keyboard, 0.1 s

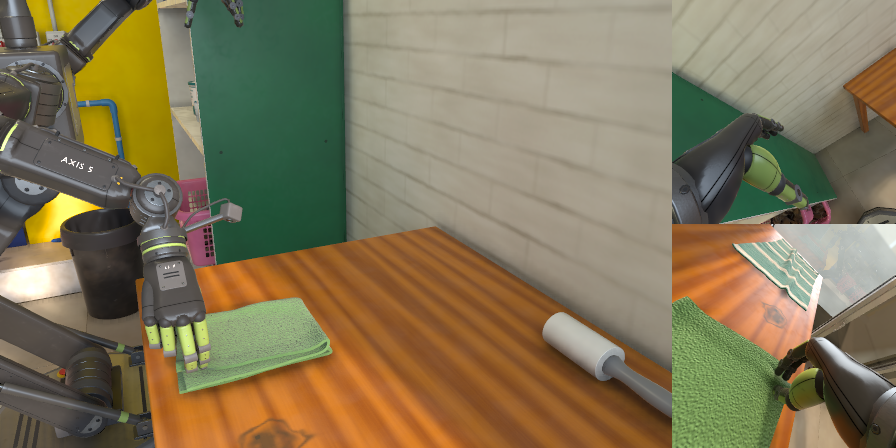R -205 433 626, 0 100 0, 38 0 -93, 13, tips 15 32 124, 24 60 125, 7 60 125, -10 41 66, -21 39 60. L -280 7 1319, 0 100 0, -93 0 -37, 96, tips 15 12 123, 21 -106 124, 4 -106 125, -13 -107 122, -28 -104 102. Camera 469, -1 36 93, 100 2 0

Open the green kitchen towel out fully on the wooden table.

R> x9 thumb 0 2 0 index 0 -2 0 middle 0 -3 0
